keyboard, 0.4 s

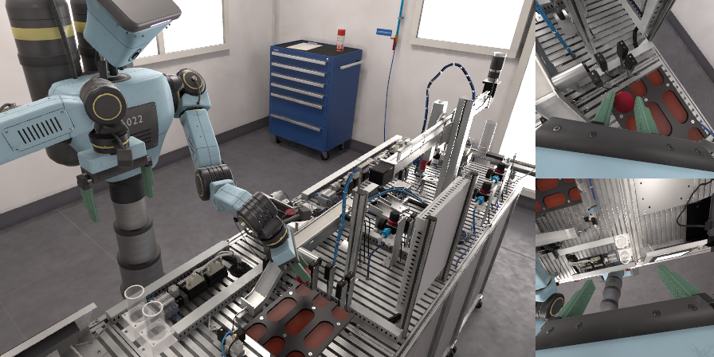R -285 427 671, 0 100 0, -67 0 -74, 110. L 96 660 738, 54 84 4, 8 0 -100, 34. Camera 836, 1 48 88, 100 -1 0

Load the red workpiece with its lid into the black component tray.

L> d1 f18 e1 x34
